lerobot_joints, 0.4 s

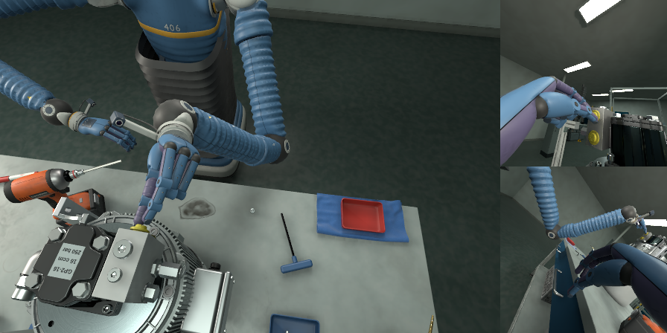R joints 102 67 -117 133 6 9 63, 510 -101 41, 13 60 -79, 17 77 62, 30, tips 15 19 144, 23 64 142, 6 64 142, -11 65 137. L joints 58 19 -22 116 -36 -60 84, 861 224 475, 100 -8 -5, -8 -62 -78, 0, tips 17 -31 144, 15 -59 142, 6 -35 73, -9 -35 58. Torso joints 202. Camera 955 379 837, -46 -5 -88, -13 99 1
{"right_j1.pos": 102.0, "right_j2.pos": 66.8, "right_j3.pos": -117.1, "right_j4.pos": 133.0, "right_j5.pos": 6.1, "right_j6.pos": 9.2, "right_j7.pos": 63.2, "right_grip.pos": 26, "right_thumb_x.pos": 14.6, "right_thumb_y.pos": 19.1, "right_thumb_z.pos": 144.4, "right_index_x.pos": 22.9, "right_index_y.pos": 63.9, "right_index_z.pos": 142.4, "right_middle_x.pos": 5.9, "right_middle_y.pos": 63.8, "right_middle_z.pos": 142.1, "right_ring_x.pos": -10.5, "right_ring_y.pos": 64.9, "right_ring_z.pos": 137.3, "left_j1.pos": 58.1, "left_j2.pos": 19.2, "left_j3.pos": -21.6, "left_j4.pos": 115.8, "left_j5.pos": -35.9, "left_j6.pos": -59.7, "left_j7.pos": 83.7, "left_grip.pos": 0, "left_thumb_x.pos": 17.2, "left_thumb_y.pos": -31.2, "left_thumb_z.pos": 144.0, "left_index_x.pos": 15.3, "left_index_y.pos": -58.5, "left_index_z.pos": 142.4, "left_middle_x.pos": 6.1, "left_middle_y.pos": -34.6, "left_middle_z.pos": 73.0, "left_ring_x.pos": -8.7, "left_ring_y.pos": -35.4, "left_ring_z.pos": 57.6, "t1.pos": 202.4}

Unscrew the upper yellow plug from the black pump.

{"right_j1.pos": 101.8, "right_j2.pos": 66.9, "right_j3.pos": -117.1, "right_j4.pos": 132.9, "right_j5.pos": 6.1, "right_j6.pos": 9.3, "right_j7.pos": 63.0, "right_grip.pos": 26, "right_thumb_x.pos": 14.5, "right_thumb_y.pos": 18.5, "right_thumb_z.pos": 144.4, "right_index_x.pos": 22.8, "right_index_y.pos": 64.1, "right_index_z.pos": 142.4, "right_middle_x.pos": 5.9, "right_middle_y.pos": 64.3, "right_middle_z.pos": 142.7, "right_ring_x.pos": -10.5, "right_ring_y.pos": 65.2, "right_ring_z.pos": 137.4, "left_j1.pos": 60.0, "left_j2.pos": 33.8, "left_j3.pos": -25.9, "left_j4.pos": 115.7, "left_j5.pos": -18.1, "left_j6.pos": -36.1, "left_j7.pos": 45.0, "left_grip.pos": 7, "left_thumb_x.pos": 15.6, "left_thumb_y.pos": -23.2, "left_thumb_z.pos": 144.5, "left_index_x.pos": 15.3, "left_index_y.pos": -60.4, "left_index_z.pos": 142.4, "left_middle_x.pos": 7.1, "left_middle_y.pos": -33.5, "left_middle_z.pos": 77.3, "left_ring_x.pos": -8.7, "left_ring_y.pos": -31.3, "left_ring_z.pos": 68.1, "t1.pos": 203.1}
